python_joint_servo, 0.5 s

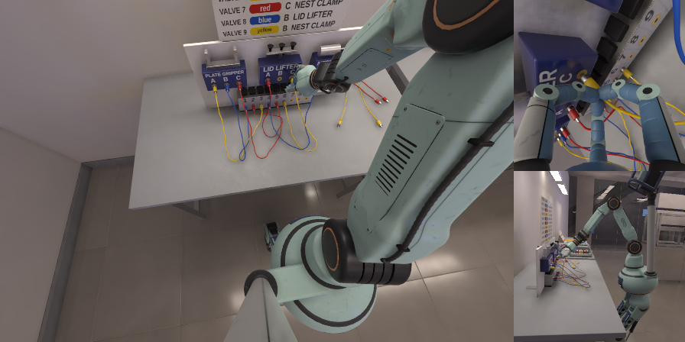R joints 11 18 120 110 21 68, 560 -31 164, 68 19 -71, -73 12 -67, 1, tips 0 -8 130, 8 2 134, -9 2 134. Torso joints 285. Base. Head -9 68. Camera 27 201 661, 37 -6 -93, -16 -99 0
arm.servo_j([0.193, 0.313, 2.101, 1.922, 0.360, 1.193])
arm.gripper.move(0.001)
arm.move_thumb(0.000, -0.008, 0.130)
arm.move_index(0.008, 0.002, 0.134)
arm.move_middle(-0.009, 0.002, 0.134)
torso.move(0.285)
base.move(0.000, 0.000, 0.000)
head.move(-0.160, 1.189)

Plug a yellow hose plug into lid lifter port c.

arm.servo_j([0.182, 0.350, 2.036, 1.866, 0.343, 1.261])
arm.gripper.move(0.000)
arm.move_thumb(0.000, -0.003, 0.127)
arm.move_index(-0.008, -0.004, 0.121)
arm.move_middle(0.007, -0.004, 0.121)
